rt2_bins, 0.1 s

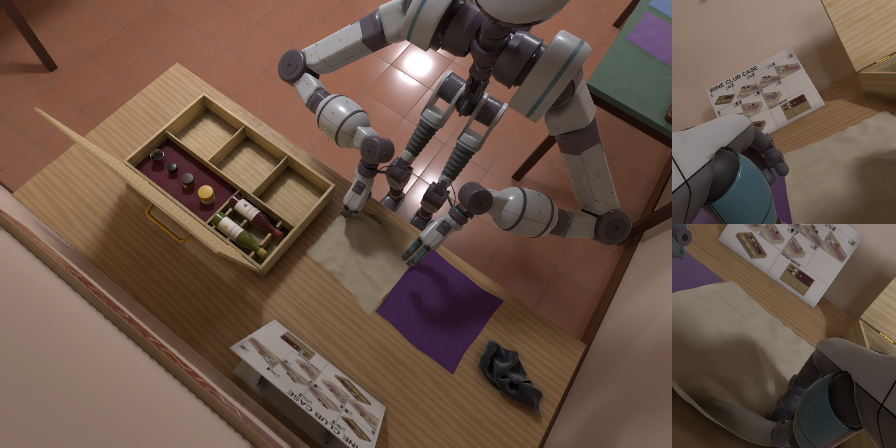R 542 -76 842, 1 0 -100, 100 4 1, 0, tips 21 45 154, 30 63 155, 5 59 154. L 561 164 908, 30 -15 -94, -95 2 -31, 60, tips 21 -18 153, 30 -99 154, 6 -98 154. Base. Camera 1156 166 2197, -36 -18 -91, -59 80 8

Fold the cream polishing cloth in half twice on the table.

0 128 128 132 128 126 128 255 128 128 128 128 128 128 128 128 128 128 128 128 128 128 128 125 128 128 128 128 128 128 128 128 128 128 128 128
